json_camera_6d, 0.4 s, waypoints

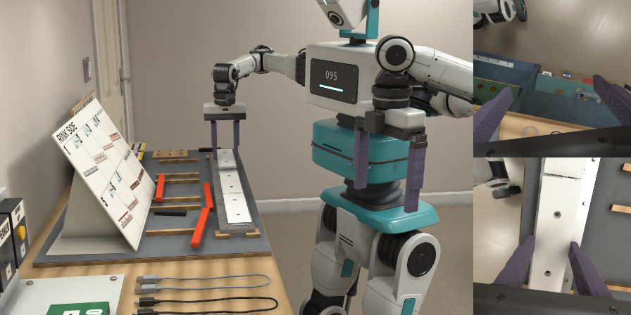R -35 -8 1711, 1 96 28, -100 3 -8, 53. L 276 67 1006, 1 96 28, 44 25 -86, 128. Base. Camera 531, -1 -96 -28
{"right": {"position": [-0.035, -0.008, 1.711], "rotation": [0.085, 0.279, -0.957, -0.996, 0.035, -0.078], "gripper": 0.053}, "left": {"position": [0.276, 0.067, 1.006], "rotation": [0.897, -0.135, 0.422, 0.443, 0.248, -0.862], "gripper": 0.128}, "base": [0.000, 0.000, 0.000]}

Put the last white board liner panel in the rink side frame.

{"right": {"position": [-0.035, -0.006, 1.711], "rotation": [0.085, 0.279, -0.956, -0.996, 0.037, -0.077], "gripper": 0.043}, "left": {"position": [0.276, 0.067, 1.006], "rotation": [0.896, -0.135, 0.422, 0.443, 0.248, -0.861], "gripper": 0.128}, "base": [0.000, 0.000, 0.000]}
